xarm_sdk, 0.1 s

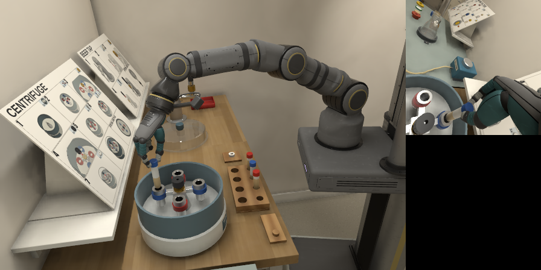R 568 374 207, 2 3 -100, 54 84 4, 7, tips 13 25 104, 13 52 105, 5 38 53. Base. Camera 339 905 563, 17 -87 -47, -99 -15 -9
arm.set_servo_cartesian([567.8, 374.2, 207.3, 177.9, 0.2, 147.5])
arm.set_gripper_position(74)
arm.move_thumb(12.9, 25.0, 104.3)
arm.move_index(12.9, 51.6, 105.4)
arm.move_middle(5.4, 37.6, 53.1)
base.move(0.0, 0.0, 0.0)

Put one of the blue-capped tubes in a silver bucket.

arm.set_servo_cartesian([567.2, 373.8, 199.7, 177.7, 0.2, 147.5])
arm.set_gripper_position(0)
arm.move_thumb(13.7, 34.0, 101.9)
arm.move_index(14.1, 42.0, 102.4)
arm.move_middle(5.4, 37.6, 53.0)
base.move(0.0, 0.1, 0.0)
